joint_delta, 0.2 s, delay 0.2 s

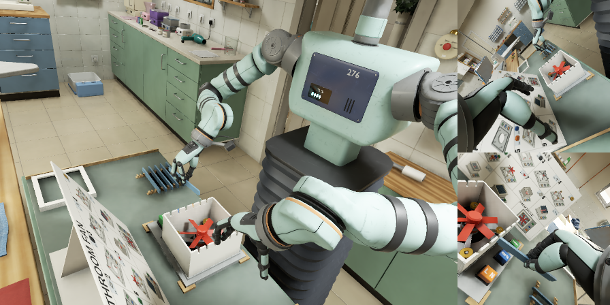R joints 17 45 -40 127 45 -102 93, 384 -198 996, 1 0 -100, 100 -8 1, 0, tips 12 32 105, 17 43 105, 4 46 105. L joints 59 49 -51 81 125 -82 -27, 506 151 1105, 0 0 -100, -9 100 0, 81, tips 13 10 103, 18 -89 104, 3 -90 105. Torso joints 416. Base. Camera 797 367 1512, -62 -60 -51, -75 65 14

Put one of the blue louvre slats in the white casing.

R561315472525578205637501t503512495i500493497m500497499 L500501500501500500500500 B500500500
